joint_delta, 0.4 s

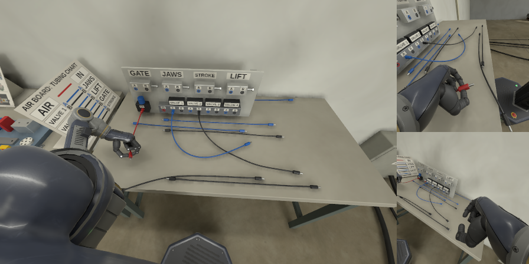R joints 85 85 -43 61 119 -109 -33, 381 -473 1271, 1 45 -90, 82 51 26, 10, tips 17 29 106, 18 64 108, 6 44 74, -10 40 66, -21 39 59. L joints 89 46 -55 65 81 -112 -60, 307 440 927, -35 -39 -85, -75 66 1, 1, tips 18 -34 105, 20 -58 108, 7 -43 66, -9 -40 58, -21 -40 53. Torso joints 656. Base. Head 24 50. Camera 103 31 1513, 59 26 -77, 41 -91 0

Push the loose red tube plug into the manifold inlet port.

R500500500500500500500499t500501499i500500500m500500500r500500500l500501499 L501492555544510541684499t501492496i501509495m500500497r499499499l500499498 B500500500
